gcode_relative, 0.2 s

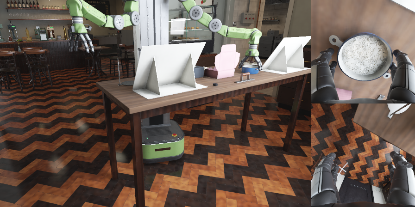R 408 -534 1053, 0 0 -100, 67 74 0, 126, tips 18 -74 147, 18 74 147, -18 74 147, -18 -74 147. L 270 707 858, 0 0 -100, 79 61 0, 126, tips 19 80 144, 18 -77 144, -18 -77 145, -18 78 144. Base. Camera 1716 -328 1160, -92 17 -34, 19 98 -2

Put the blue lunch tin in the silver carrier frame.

T2 G91 G1 X-0.1 Y-0.4 Z0.4
